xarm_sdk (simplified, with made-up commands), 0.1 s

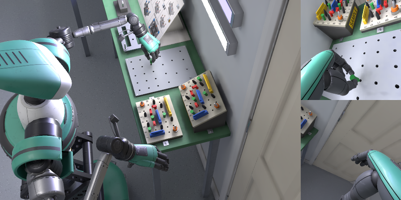R 350 -224 340, 0 0 -100, 100 0 0, 96, tips 15 -12 123, 21 106 124, 4 106 125, -13 107 122, -28 104 102. L 442 448 44, 2 -2 -100, -66 75 -3, 2, tips 15 -36 124, 15 -61 126, 7 -44 71, -10 -40 62, -21 -39 56. Base. Camera 336 -831 1652, 4 55 -84, 99 -14 -4
right.set_servo_cartesian([350.3, -224.5, 340.5, 179.9, 0.0, 90.0])
right.set_gripper_position(850)
right.move_thumb(14.9, -12.0, 123.1)
right.move_index(21.1, 105.7, 124.2)
right.move_middle(3.9, 106.2, 125.3)
right.move_ring(-12.5, 106.7, 121.6)
right.move_little(-28.1, 104.4, 102.2)
left.set_servo_cartesian([442.2, 448.4, 43.7, -178.1, 0.1, -138.7])
left.set_gripper_position(15)
left.move_thumb(14.7, -35.6, 124.3)
left.move_index(15.4, -60.8, 125.6)
left.move_middle(6.7, -43.8, 70.9)
left.move_ring(-9.9, -40.3, 62.3)
left.move_little(-21.0, -39.1, 56.3)
base.move(0.0, 0.0, 0.0)

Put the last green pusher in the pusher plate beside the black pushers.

right.set_servo_cartesian([350.1, -224.7, 340.5, 179.9, 0.0, 90.0])
right.move_thumb(14.9, -11.9, 123.1)
left.set_servo_cartesian([442.6, 437.1, 65.4, -177.7, 0.5, -138.7])
left.set_gripper_position(0)
left.move_thumb(15.8, -42.4, 122.3)
left.move_index(16.4, -53.2, 123.6)
left.move_middle(6.7, -43.8, 68.7)
left.move_ring(-9.9, -40.8, 59.6)
left.move_little(-20.6, -40.1, 54.7)
base.move(0.0, -0.1, 0.0)
